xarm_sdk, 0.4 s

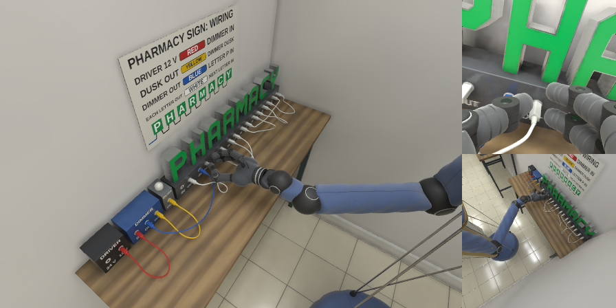R 825 -30 900, 97 -1 -26, 5 -98 20, 12, tips 0 -18 176, 15 17 178, -15 17 178. Base. Camera 427 470 1608, 38 -58 -72, -83 -56 1
arm.set_servo_cartesian([824.5, -29.7, 900.1, 142.9, -70.9, 38.3])
arm.set_gripper_position(68)
arm.move_thumb(0.0, -18.0, 176.3)
arm.move_index(15.2, 16.6, 177.9)
arm.move_middle(-15.2, 16.9, 178.4)
base.move(0.0, 0.0, 0.0)

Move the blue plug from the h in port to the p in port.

arm.set_servo_cartesian([818.2, -11.2, 910.6, 124.3, -62.7, 54.7])
arm.move_thumb(0.0, -17.9, 176.3)
arm.move_index(15.2, 16.5, 178.3)
arm.move_middle(-15.2, 16.8, 178.4)
